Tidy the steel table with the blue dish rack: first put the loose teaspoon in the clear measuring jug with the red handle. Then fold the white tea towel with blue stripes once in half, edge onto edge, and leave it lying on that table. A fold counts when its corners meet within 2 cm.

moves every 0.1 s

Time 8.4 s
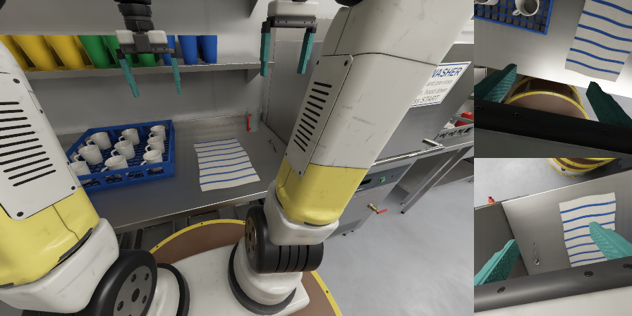C536 R532521381500600500404500471110e536482298 L439534378500600500596500529110e434484292

R500499499500500500496 L500499499
R501504501500497499500
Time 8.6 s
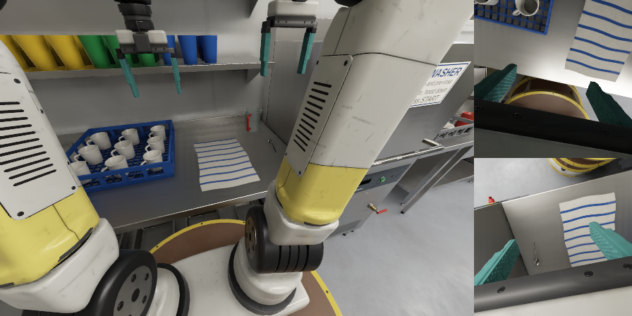C536 R533521382500600500405500470110e536482298 L439534379500600500596500529110e435484292

R503510505501491497488 L500500498
R505518510502485494500
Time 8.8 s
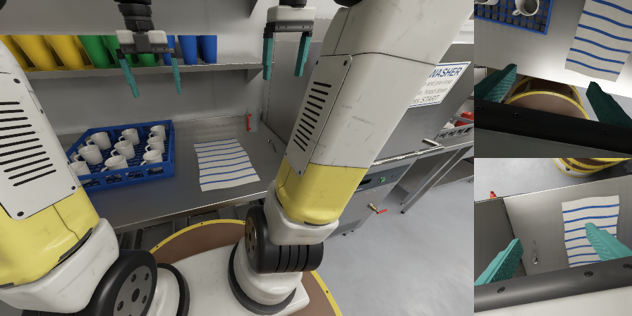C536 R533524383503600501408503462098e536482298 L439535378500600500596500529110e435484292

R507525514502479492492
R508529517502475491500
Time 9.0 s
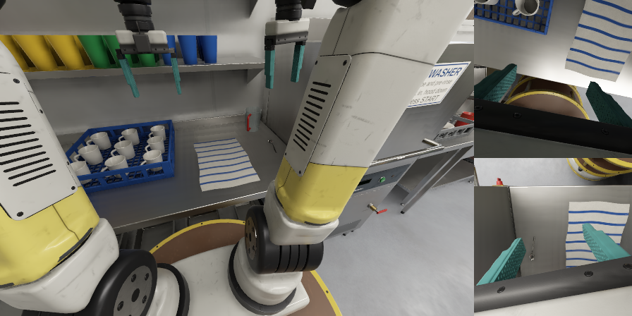C536 R535531387509600503416509446090e535482299 L439535378500600500596500529110e434484292

R509531519502474491491 L500499499
R509531519502474491500
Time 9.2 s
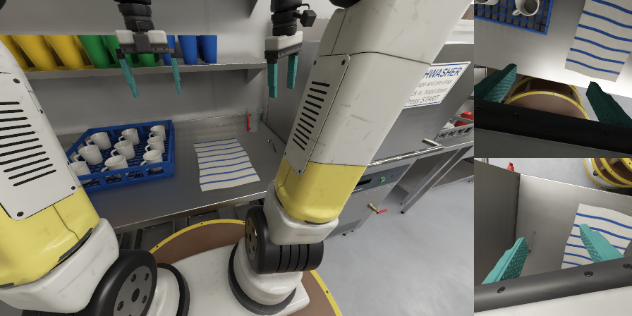C536 R537538392515599507429515431081e535482300 L439534378500600500596500529110e435484292

R509530519503474490492
R509530519503474490500
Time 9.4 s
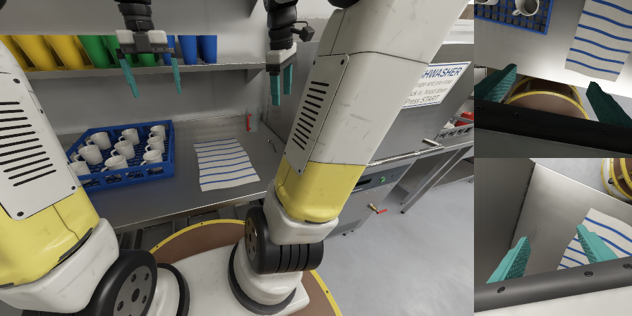C536 R538543395519598510442520421073e535482300 L439534378500600500596500529110e435484292

R508530519503474491492
R508531520503474491500
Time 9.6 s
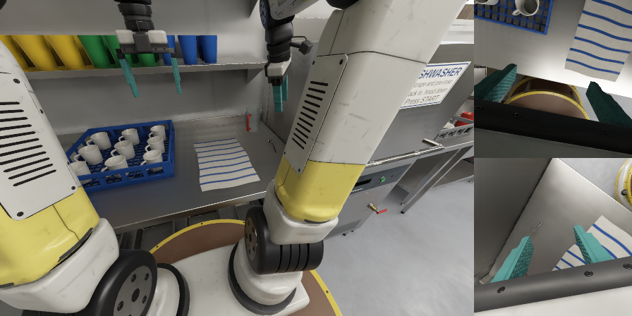C536 R541551401524595518465526410065e535482301 L440534378500600500596500529110e435484292

R508531520503474491492
R507530520503474490500
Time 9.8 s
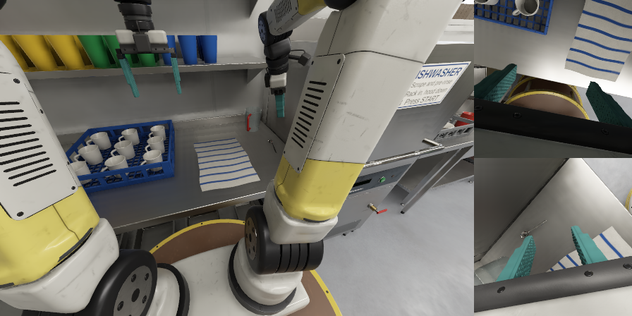C536 R543559405526593524485529405057e535482302 L440534378500600500596500529110e435484292

R507530520503474490492
R507530520502474491500
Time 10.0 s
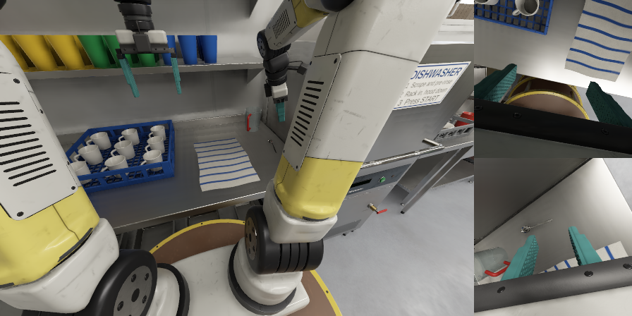C536 R544564409528591530501530405049e535482303 L440534378500600500596500529110e435484292

R507530520502474491491
R506530520503473491500
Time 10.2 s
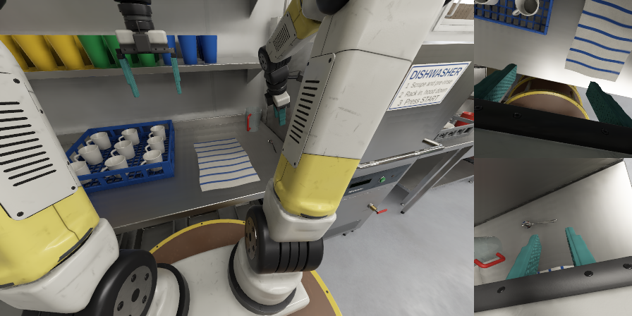C536 R545572415527589538527530409040e535483305 L440534378500600500596500529110e435484292

R506530520503473491495
R506530520503474491500
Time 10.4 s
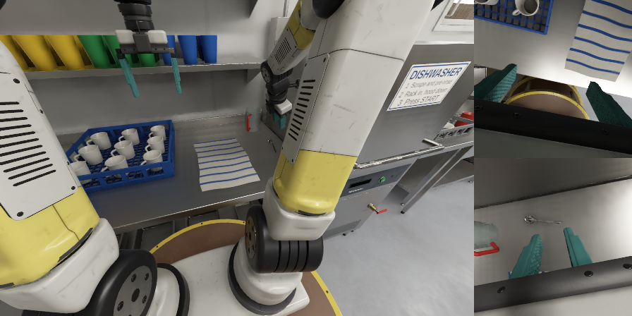C536 R547579420525586544548529417035e535483308 L440534378500600500596500529110e435484292

R506530520503474491500
R506530520503474491500
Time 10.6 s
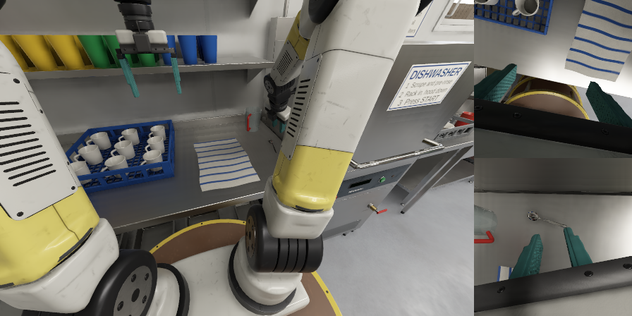C536 R548584423522584549561527426035e535484312 L440534378500600500596500529110e435484292

R506530520503474491500
R505530519503474491500
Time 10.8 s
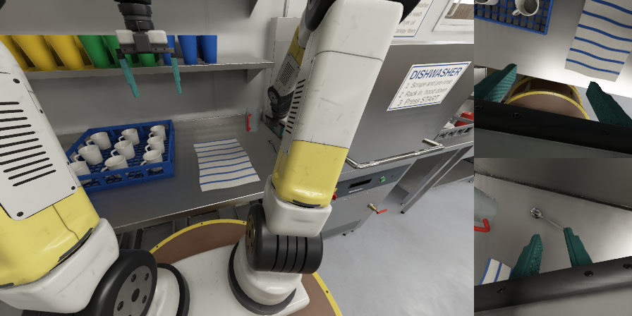C536 R549593429516582555580522444035e536485318 L440534378500600500596500529110e434484292

R505530519503474491500
R506530519503474491500
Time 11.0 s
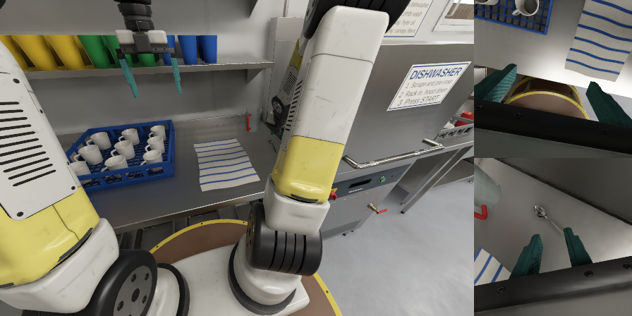C536 R550600433510580559590517461035e538488324 L440534378500600500596500529110e435484292

R506530519503474491500
R506530519503474491500
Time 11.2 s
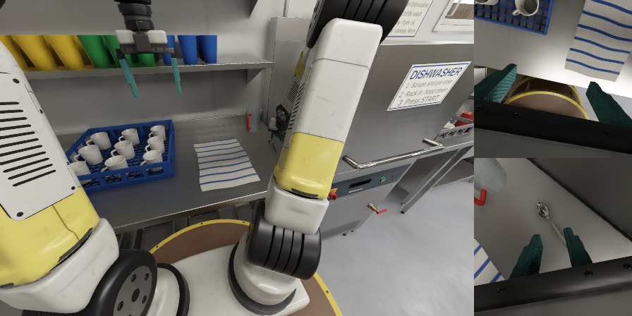C536 R551607437504578562597511480035e542491330 L440534378500600500596500529110e434484292

R505529518503474491500
R504525515502478492500
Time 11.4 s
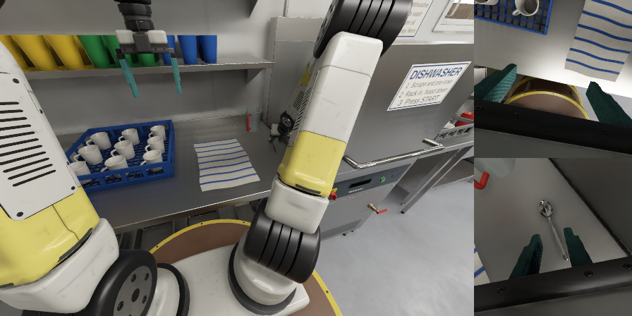C537 R552614441497577564600504499035e549496336 L440534378500600500596500529110e434484292

R504518512502484494500
R502510507502490497500
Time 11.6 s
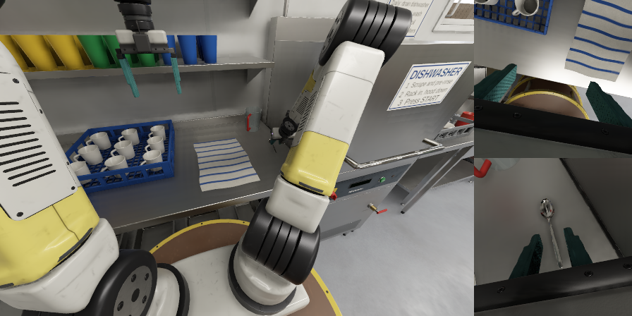C537 R552617444493577564600500510035e554500339 L440534378500600500596500529110e434484292

R501503502501496499500
R500499499500499500500
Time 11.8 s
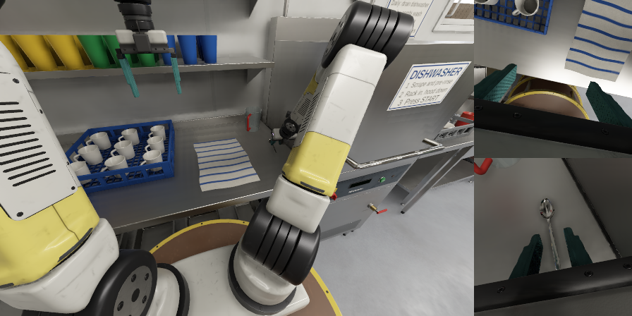C537 R553618444492576564599500512035e556501340 L440534378500600500596500529110e434484292

hold
hold
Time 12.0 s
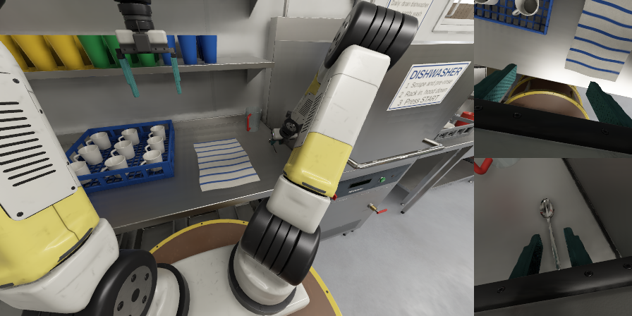C537 R553618444492577564599500512035e558502339 L440534378500600500596500529110e434484292

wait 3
R499499498
hold
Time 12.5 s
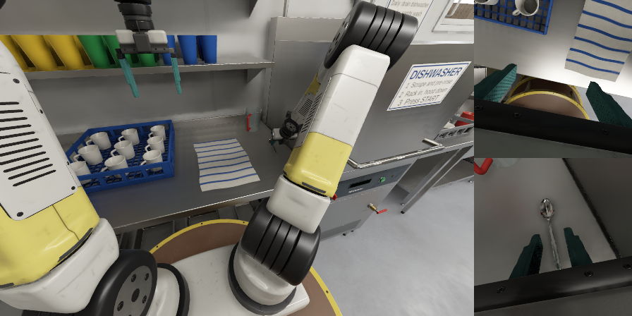C537 R553618444492577564599500512035e557502339 L440534378500600500596500529110e434484292

hold
R499500498
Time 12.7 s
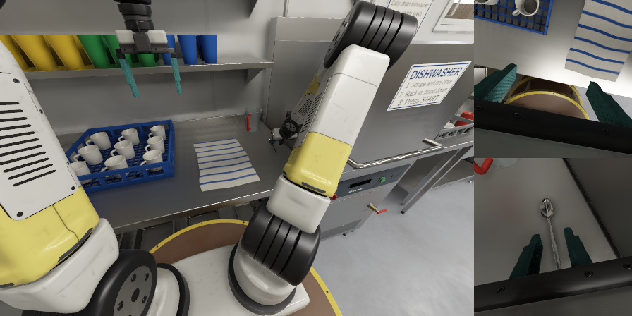C537 R553618444492577564599500512035e557502339 L440534378500600500596500529110e434484292

R498506497
R497513497
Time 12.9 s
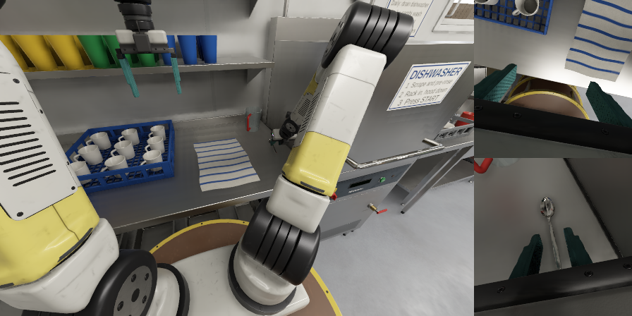C536 R552618444492577564599500512035e555501341 L440534378500600500596500529110e434484292

R497514498
R499513498
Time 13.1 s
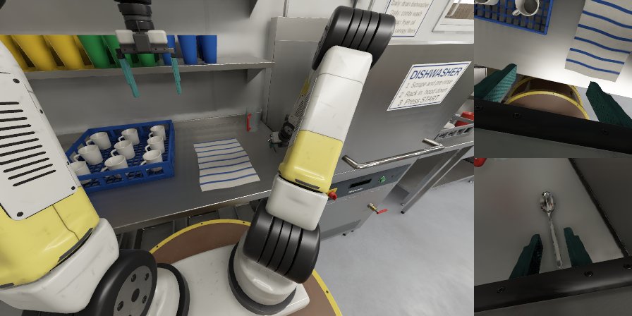C537 R552622443492577564599500512035e552502344 L440534378500600500596500529110e434484292

R500511498
R500508498
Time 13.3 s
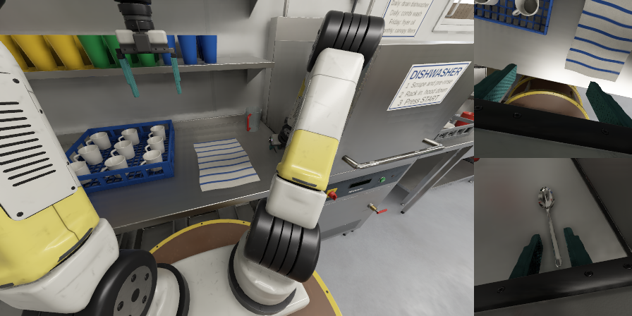C537 R552625443492577564599500512035e550503346 L440534378500600500596500529110e434484292

R499504499
hold
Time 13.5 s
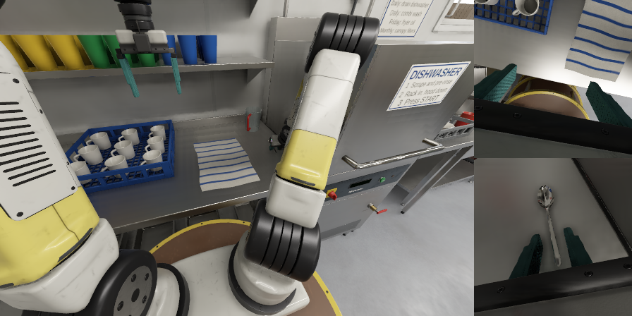C536 R552626443492576564599500512035e549503347 L440534378500600500596500529110e434484292

hold
R499502499500500500465
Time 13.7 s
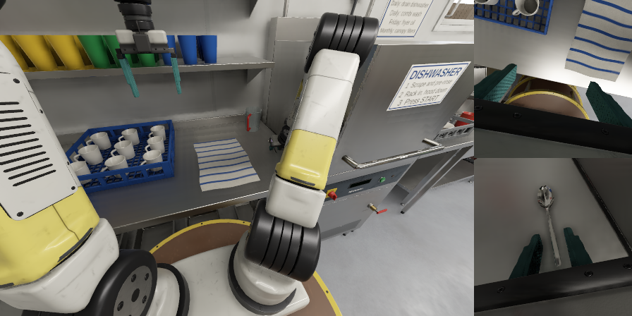C536 R552626443492576564599500512035e549503347 L440534378500600500596500529110e434484292

hold
hold
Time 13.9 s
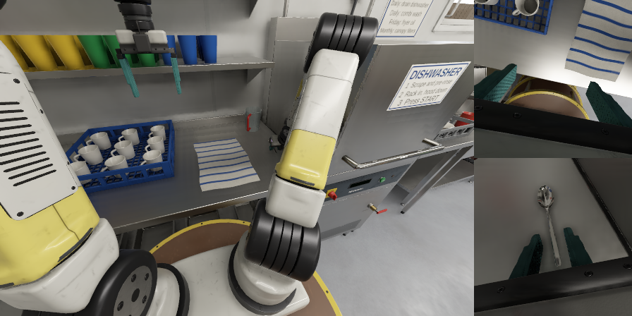C536 R552626443492576564599500512035e549503347 L439534378500600500596500529110e434484292

hold
hold
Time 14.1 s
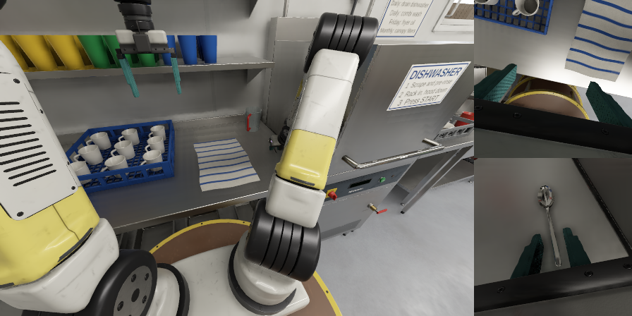C536 R552626443492576564599500512021e549503347 L439534378500600500596500529110e434484292

hold
hold
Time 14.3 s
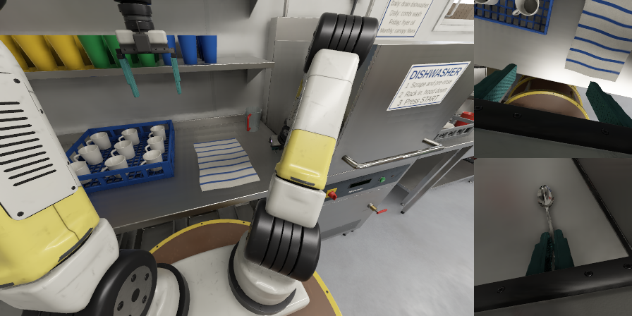C536 R552626443492576564599500512007e549503347 L439534378500600500596500529110e434484292

hold
R499501499
R499496499
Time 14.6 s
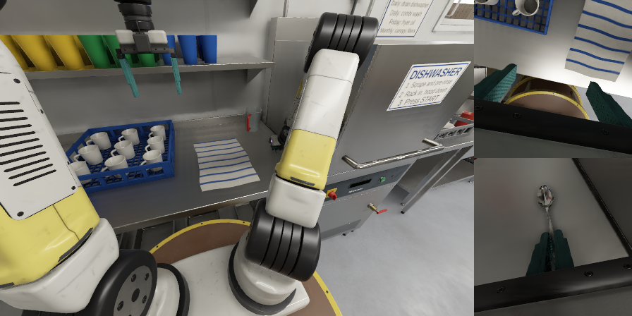C536 R552626443492576564599500512007e549503347 L439534378500600500596500529110e434484292

R499488499
R499478499
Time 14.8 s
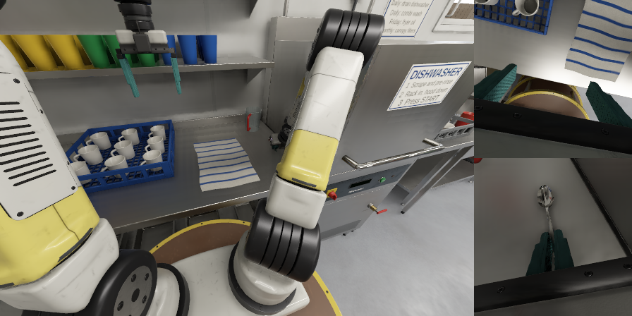C537 R551623443492576564599500512007e550502345 L440534378500600500596500529110e434484292

R499472498e528495475
R500473499e539501473
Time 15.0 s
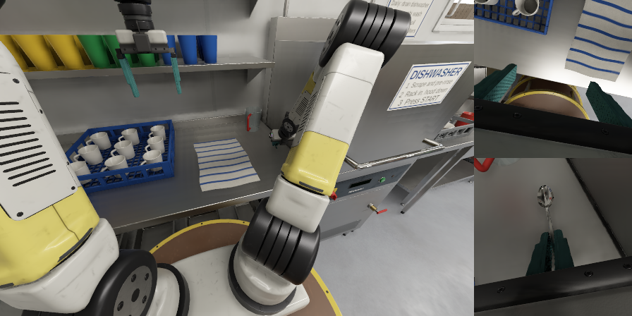C537 R551618443493576564599500512007e555501340 L440534378500600500596500529110e435484292

R501476499e537505478
R499486499e524505488
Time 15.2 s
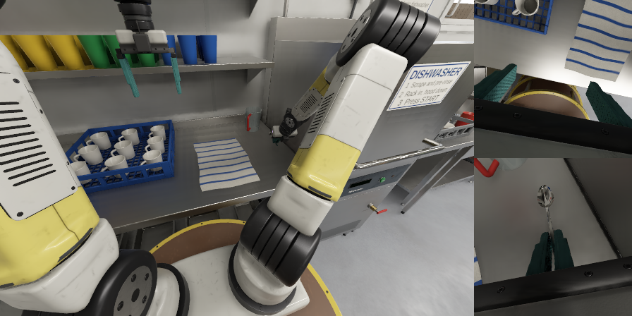C536 R551613443492577563599500512007e562501335 L440534378500600500596500529110e434484292

Re512504495
R500497500500500500500e504502500
